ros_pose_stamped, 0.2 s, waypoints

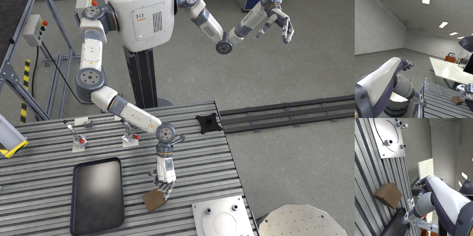R 747 -281 155, 5 -60 -80, 100 6 2, 70, tips 15 -12 123, 15 104 124, 6 43 74, -10 40 66, -22 39 60. L 502 387 450, 41 -78 -47, -89 -23 -39, 96, tips 15 12 123, 21 -106 124, 4 -106 125, -13 -107 122, -28 -104 102. Base. Camera 990 -350 1001, -48 29 -83, 49 87 2
right_pose: {position: {x: 0.7468, y: -0.2813, z: 0.1551}, orientation: {x: 0.652, y: 0.688, z: -0.212, w: 0.236}}
right_gripper: {position: 0.0704}
right_thumb: {thumb_x: 0.0149, thumb_y: -0.0117, thumb_z: 0.1232}
right_index: {index_x: 0.0148, index_y: 0.1043, index_z: 0.1241}
right_middle: {middle_x: 0.0063, middle_y: 0.0431, middle_z: 0.0740}
right_ring: {ring_x: -0.0099, ring_y: 0.0404, ring_z: 0.0660}
right_little: {little_x: -0.0216, little_y: 0.0390, little_z: 0.0595}
left_pose: {position: {x: 0.5022, y: 0.3870, z: 0.4501}, orientation: {x: 0.614, y: -0.598, z: 0.490, w: 0.160}}
left_gripper: {position: 0.0960}
left_thumb: {thumb_x: 0.0150, thumb_y: 0.0120, thumb_z: 0.1231}
left_index: {index_x: 0.0211, index_y: -0.1056, index_z: 0.1242}
left_middle: {middle_x: 0.0040, middle_y: -0.1062, middle_z: 0.1253}
left_ring: {ring_x: -0.0126, ring_y: -0.1069, ring_z: 0.1215}
left_little: {little_x: -0.0281, little_y: -0.1044, little_z: 0.1022}
base: {forward: 0.0000, left: 0.0000, turn_left: 0.000}

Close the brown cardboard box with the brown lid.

right_pose: {position: {x: 0.7457, y: -0.2713, z: 0.1861}, orientation: {x: 0.652, y: 0.689, z: -0.214, w: 0.234}}
right_gripper: {position: 0.0709}
right_thumb: {thumb_x: 0.0150, thumb_y: -0.0111, thumb_z: 0.1234}
right_index: {index_x: 0.0148, index_y: 0.1060, index_z: 0.1239}
right_middle: {middle_x: 0.0063, middle_y: 0.0435, middle_z: 0.0735}
right_ring: {ring_x: -0.0099, ring_y: 0.0405, ring_z: 0.0661}
right_little: {little_x: -0.0214, little_y: 0.0390, little_z: 0.0595}
left_pose: {position: {x: 0.5024, y: 0.3870, z: 0.4499}, orientation: {x: 0.614, y: -0.598, z: 0.490, w: 0.159}}
base: {forward: -0.0001, left: -0.0001, turn_left: 0.000}
